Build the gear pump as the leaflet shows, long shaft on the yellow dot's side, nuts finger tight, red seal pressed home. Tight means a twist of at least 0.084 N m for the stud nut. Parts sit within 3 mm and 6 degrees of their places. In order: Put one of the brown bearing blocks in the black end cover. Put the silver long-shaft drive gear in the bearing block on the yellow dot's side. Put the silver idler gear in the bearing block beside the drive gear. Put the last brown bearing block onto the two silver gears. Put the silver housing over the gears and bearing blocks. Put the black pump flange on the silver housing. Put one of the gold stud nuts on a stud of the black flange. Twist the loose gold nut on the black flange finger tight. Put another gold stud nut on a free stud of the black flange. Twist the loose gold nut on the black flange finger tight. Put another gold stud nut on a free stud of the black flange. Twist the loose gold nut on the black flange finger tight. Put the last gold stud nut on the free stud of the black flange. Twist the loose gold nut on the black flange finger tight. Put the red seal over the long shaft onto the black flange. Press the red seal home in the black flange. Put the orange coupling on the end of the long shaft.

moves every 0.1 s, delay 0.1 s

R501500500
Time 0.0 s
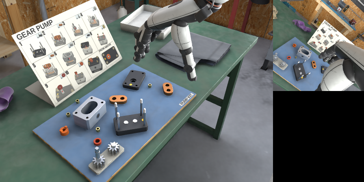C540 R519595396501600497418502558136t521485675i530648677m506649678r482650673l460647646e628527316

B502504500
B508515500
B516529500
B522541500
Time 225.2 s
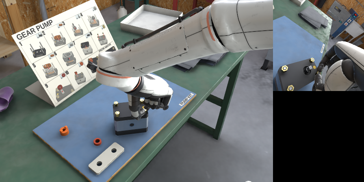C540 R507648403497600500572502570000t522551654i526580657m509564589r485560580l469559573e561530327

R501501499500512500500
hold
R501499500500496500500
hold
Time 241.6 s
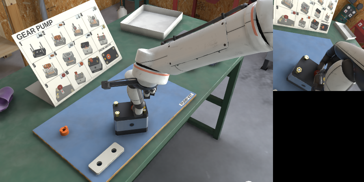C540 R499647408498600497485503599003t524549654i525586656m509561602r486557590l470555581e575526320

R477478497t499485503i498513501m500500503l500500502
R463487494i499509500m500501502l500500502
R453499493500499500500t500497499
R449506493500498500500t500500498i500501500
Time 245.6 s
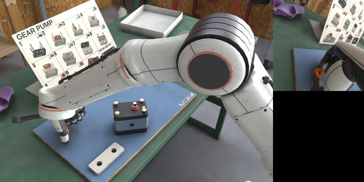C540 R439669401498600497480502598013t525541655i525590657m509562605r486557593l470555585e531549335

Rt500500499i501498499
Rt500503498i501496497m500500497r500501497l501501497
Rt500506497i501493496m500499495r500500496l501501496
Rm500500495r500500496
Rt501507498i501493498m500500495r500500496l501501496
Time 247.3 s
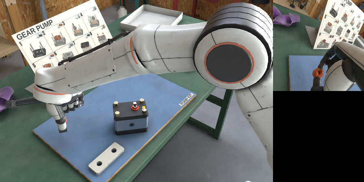C540 R442651401498600498482502598013t525542654i525588656m509564589r486561580l469560572e540541331

R540482503499516500500
R542490504499518500500
R543492505500519499500
R543493505500520498500
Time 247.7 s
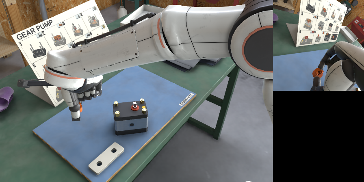C540 R458643403496600498505502600013t525542654i525588656m509564589r486561580l469560572e549535329

R543494505499519498500
R544494505499519498500
R543494505500519499500
R543493504500519499500
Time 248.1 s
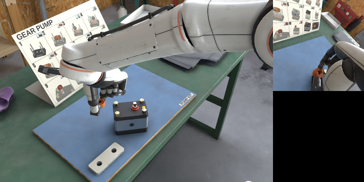C540 R476640405496600498533503594013t525542654i525588656m509564589r486561580l469560572e555532328

R544492504500519498500
R541492505500516498500
R536496505500512499500
R525502504500508499500
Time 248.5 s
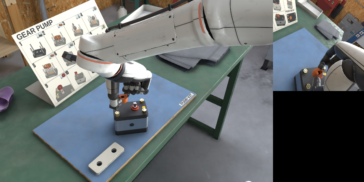C540 R494637407496600500555503583013t525542654i525588656m509564589r486561580l469560572e562530326

R515508502
R507507500
hold
hold
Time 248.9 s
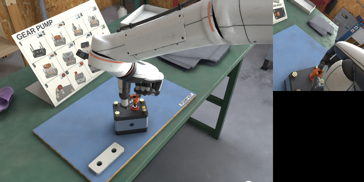C540 R499640407496600500559503581013t525542654i525588656m509564589r486561580l469560572e562530327

hold
hold
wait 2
R500499500
hold
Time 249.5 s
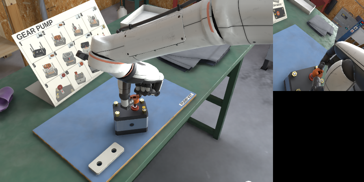C540 R499639407497600500559502581013t525542654i525588656m509564589r486561580l469560572e562530327

hold
hold
R502502499500502500500
R503505499500503499500
R502506499
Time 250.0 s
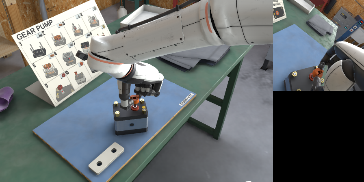C540 R499641407498600500561502579013t525542654i525588656m509564589r486561580l469560572e561530327

R501506500
R501507500
R501508500
R501506499
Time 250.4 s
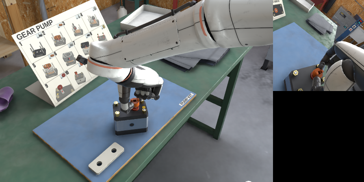C540 R499644407498600500561502579013t525542654i525588656m509564589r486561580l469560572e559531328

R501504499
R501502500
hold
hold
Rt501505498i501495498
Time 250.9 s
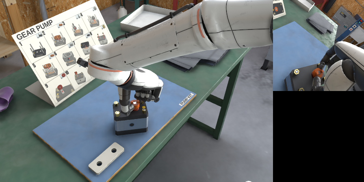C540 R499645407498600500561502579014t525541654i525589656m509564589r486561580l469560572e559531329

Rt500502500i500498500
Rt500499500i500501500
Rt500499500
Rt500498500i500502500
Rt500498500i500502500
Rt499495500i499507500m500499502r500499502l500499502
Ri499508500m500499508r500500505l500500504
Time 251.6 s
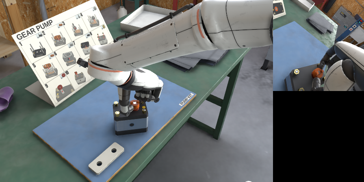C540 R499645407498600500561502579018t524538654i525591656m509564590r486561580l469559573e559531329

Rt500499501i499508501m500499508r500499506l501497507
Ri499505501m500500509r500499504l502496506
Rt500501500i499504501m500499508r500496506l501497505
Rm500499506r500497505l501499504
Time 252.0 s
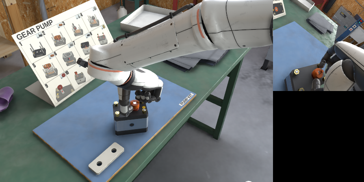C540 R499645407498600500561501579022t524537655i524598656m509562602r486558588l470555581e559531329

R501498500r500498505
R501490500i499501501m500500502r500500503l501500502
R500479501r500500503
R500467500i500497500
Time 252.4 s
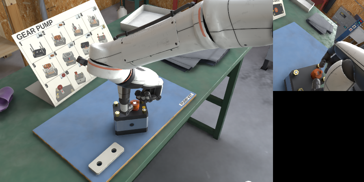C540 R499639408498600500561502579023t524537654i523599657m509562606r486557593l470555584e560531328

R500460499
R500460499
R501467500i500499500
R501480500
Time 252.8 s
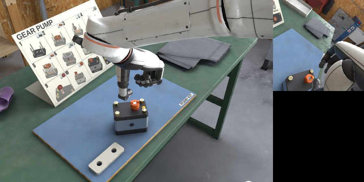C540 R499624407497600500561502579021t524537654i524597657m509562606r486557594l470555584e565529324

hold
hold
hold
hold
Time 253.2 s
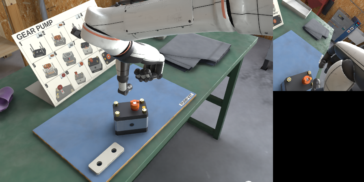C540 R499623407498600500561502579021t524537654i524597657m509562606r486557594l470555584e565529324

hold
hold
hold
hold
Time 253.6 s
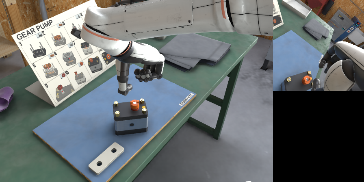C540 R499623407498600500561502579021t524537654i524597657m509562606r486557594l470555584e565529324

hold
hold
hold
hold
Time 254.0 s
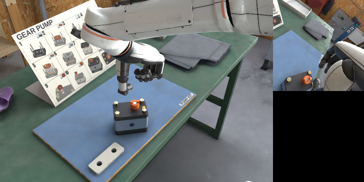C540 R499624407498600500561502579021t524537654i524597657m509562606r486557594l470555584e565529324

done
